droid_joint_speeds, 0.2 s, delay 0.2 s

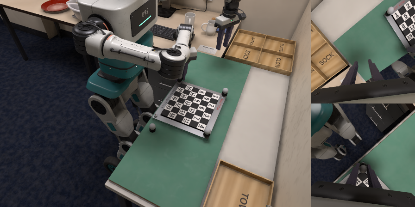R joints 84 -4 -99 101 -96 83 -23, 288 89 52, -2 -1 -100, 78 63 -2, 29. L joints 80 66 -74 110 -92 98 14, 424 326 147, 0 0 -100, -49 -87 0, 40. Torso joints 361. Base. Camera 586 -760 788, -32 62 -72, 89 45 -1

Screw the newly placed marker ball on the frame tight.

[-0.01, 0.01, 0.00, 0.01, -0.01, 0.00, 0.15, 0.82, 0.00, 0.00, 0.00, 0.00, 0.00, 0.00, 0.00, 0.69, 0.000, 0.000, 0.000, 0.00]
